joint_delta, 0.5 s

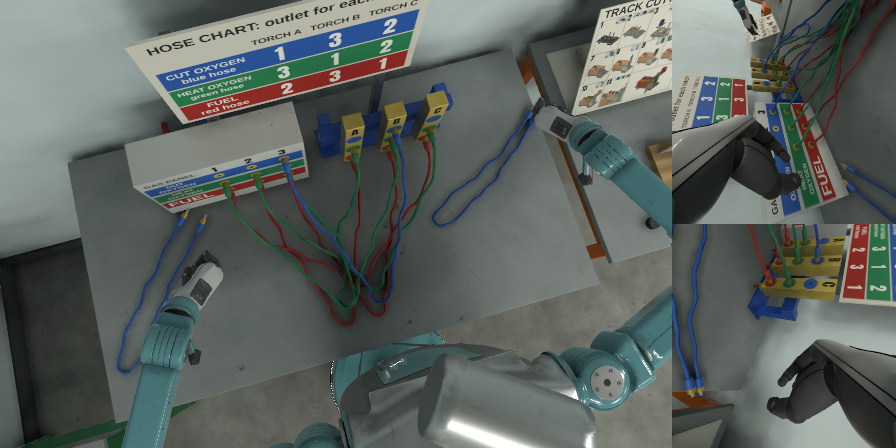R joints 99 76 -100 100 58 -31 -27, 592 -448 211, 59 -50 -64, 61 79 -5, 10, tips 15 29 124, 15 65 125, 6 43 75. L joints 100 98 -88 126 86 -44 -45, 450 400 255, 57 30 -77, -47 88 0, 10, tips 15 -29 124, 16 -65 125, 6 -44 74. Torso joints 345. Base. Camera 269 159 1274, 18 -6 -98, -27 -96 0

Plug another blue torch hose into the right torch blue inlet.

R009407981401380502507501t500500500i500501500m500500500 L494501496500497508499500t500500501i500500500m500500500 T504 B500500500
